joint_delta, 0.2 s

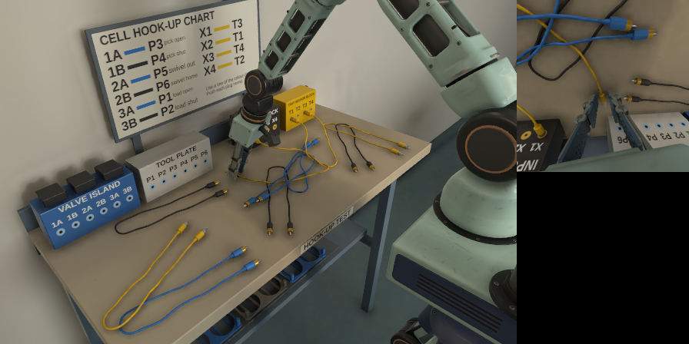R joints 5 44 9 102 -4 15 -13, 621 40 31, 32 9 -94, -28 96 0, 25. Torso joints 413. Base. Camera -90 613 620, 61 -56 -55, -69 -72 -4

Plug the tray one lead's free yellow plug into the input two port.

R497511497496501495503500 B500500500
